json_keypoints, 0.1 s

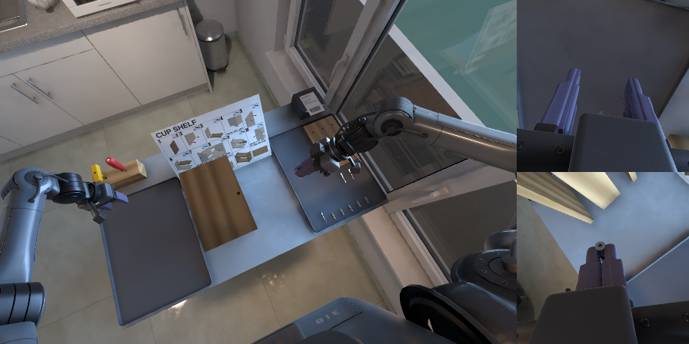R 365 -234 311, 7 62 -78, 84 -46 -29, 6. L 558 382 173, 0 -4 -100, 2 -100 4, 47. Base. Camera 209 -21 964, 30 -13 -94, -40 -92 0
{"right": {"points": [356.1, -308.6, 404.4, 354.0, -227.9, 314.6, 375.5, -239.9, 307.1]}, "left": {"points": [558.5, 386.1, 293.2, 558.8, 348.2, 174.5, 557.5, 415.4, 172.1]}, "base": [0.0, 0.0, 0.000]}

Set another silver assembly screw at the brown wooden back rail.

{"right": {"points": [365.2, -300.0, 423.8, 363.8, -212.5, 340.6, 386.1, -221.7, 334.3]}, "left": {"points": [558.4, 385.9, 293.2, 558.7, 348.1, 174.4, 557.4, 415.3, 172.1]}}
